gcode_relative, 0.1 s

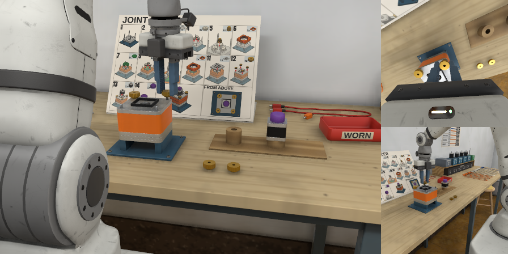R 539 9 127, 0 0 -100, -31 -95 0, 23. Base. Camera -222 -220 334, 91 21 -35, 22 -97 -1

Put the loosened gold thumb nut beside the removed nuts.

G91 G1 X0.0 Y0.0 Z0.0 A0.0 B0.0 C0.0 S17.6
